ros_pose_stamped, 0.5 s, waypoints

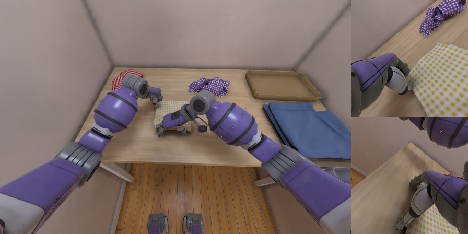R 421 15 815, 0 0 -100, 3 100 0, 96, tips 15 -12 123, 24 106 124, 7 107 125, -10 40 66. L 586 93 819, -8 -5 -100, -96 25 7, 0, tips 16 -42 121, 23 -58 124, 6 -57 123, -10 -40 62. Base. Head 0 54. Camera 154 0 1317, 58 0 -81, 0 -100 0
right_pose: {position: {x: 0.4215, y: 0.0145, z: 0.8149}, orientation: {x: -0.015, y: -1.000, z: 0.000, w: 0.001}}
right_gripper: {position: 0.0960}
right_thumb: {thumb_x: 0.0154, thumb_y: -0.0121, thumb_z: 0.1231}
right_index: {index_x: 0.0238, index_y: 0.1057, index_z: 0.1242}
right_middle: {middle_x: 0.0067, middle_y: 0.1066, middle_z: 0.1254}
right_ring: {ring_x: -0.0100, ring_y: 0.0402, ring_z: 0.0662}
left_pose: {position: {x: 0.5857, y: 0.0926, z: 0.8190}, orientation: {x: 0.611, y: -0.790, z: -0.007, w: 0.048}}
left_gripper: {position: 0.0000}
left_thumb: {thumb_x: 0.0163, thumb_y: -0.0422, thumb_z: 0.1209}
left_index: {index_x: 0.0234, index_y: -0.0575, index_z: 0.1237}
left_middle: {middle_x: 0.0058, middle_y: -0.0570, middle_z: 0.1232}
left_ring: {ring_x: -0.0097, ring_y: -0.0403, ring_z: 0.0625}
base: {forward: 0.0000, left: 0.0000, turn_left: 0.000}
head: {pan: 0.000, tilt: 0.950}

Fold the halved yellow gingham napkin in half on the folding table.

right_pose: {position: {x: 0.4216, y: 0.0146, z: 0.8147}, orientation: {x: -0.014, y: -1.000, z: -0.001, w: 0.001}}
right_gripper: {position: 0.0956}
right_thumb: {thumb_x: 0.0155, thumb_y: -0.0122, thumb_z: 0.1233}
right_index: {index_x: 0.0236, index_y: 0.1051, index_z: 0.1244}
right_middle: {middle_x: 0.0067, middle_y: 0.1068, middle_z: 0.1254}
right_ring: {ring_x: -0.0096, ring_y: 0.0402, ring_z: 0.0659}
left_pose: {position: {x: 0.5874, y: 0.0923, z: 0.8191}, orientation: {x: 0.611, y: -0.791, z: 0.000, w: 0.044}}
left_thumb: {thumb_x: 0.0165, thumb_y: -0.0475, thumb_z: 0.1206}
left_index: {index_x: 0.0223, index_y: -0.0537, index_z: 0.1235}
left_middle: {middle_x: 0.0061, middle_y: -0.0530, middle_z: 0.1231}
left_ring: {ring_x: -0.0098, ring_y: -0.0422, ring_z: 0.0561}
base: {forward: -0.0001, left: 0.0000, turn_left: 0.000}
